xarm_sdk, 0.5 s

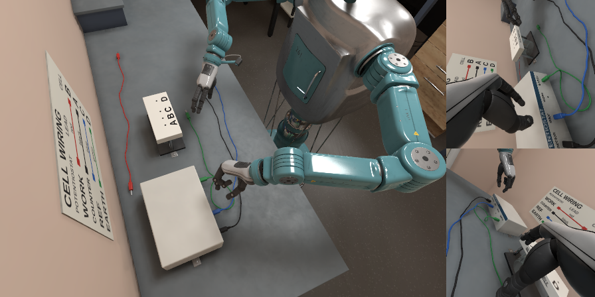R 526 -12 1004, 24 24 -94, 66 67 34, 96, tips 15 -12 123, 21 106 124, 4 106 125. L 594 341 1044, 43 22 -87, -46 89 0, 13, tips 15 -27 124, 15 -67 126, 6 -44 74. Base. Camera 725 553 1711, -24 -44 -87, -92 38 6
right.set_servo_cartesian([526.2, -11.7, 1003.6, 159.9, 0.1, 135.0])
right.set_gripper_position(850)
right.move_thumb(15.0, -11.9, 123.1)
right.move_index(21.2, 105.6, 124.2)
right.move_middle(4.1, 106.2, 125.3)
left.set_servo_cartesian([593.8, 340.8, 1043.6, 179.9, 29.3, -152.8])
left.set_gripper_position(115)
left.move_thumb(15.1, -27.1, 124.2)
left.move_index(15.4, -66.5, 125.7)
left.move_middle(6.4, -43.7, 73.9)
base.move(0.0, 0.0, 0.0)

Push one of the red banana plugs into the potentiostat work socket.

right.set_servo_cartesian([526.2, -11.4, 1003.2, 159.9, 0.1, 135.0])
left.set_servo_cartesian([592.1, 340.1, 1048.1, 179.8, 28.8, -151.4])
left.set_gripper_position(118)
left.move_thumb(15.2, -26.9, 124.2)
left.move_index(14.8, -67.1, 124.9)
left.move_middle(6.3, -43.7, 73.8)
base.move(0.0, 0.0, -0.1)
